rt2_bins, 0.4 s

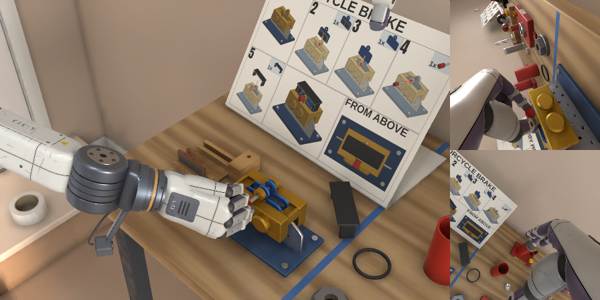R 621 -66 1319, 0 0 -100, 100 0 0, 96, tips 15 -12 123, 21 106 124, 4 106 125, -13 107 122, -28 104 102. L 551 94 965, 89 -3 -46, 4 100 1, 2, tips 15 -34 125, 16 -58 126, 7 -45 63, -11 -43 56, -22 -41 52. Camera 131 -275 1554, 55 52 -65, 68 -74 -2

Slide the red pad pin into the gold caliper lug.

0 128 128 128 128 128 128 0 128 128 128 128 128 128 128 128 128 128 128 128 128 128 128 131 128 128 128 128 128 255 128 133 129 127 123 130 128 129 130 128 129 130 128 128 129
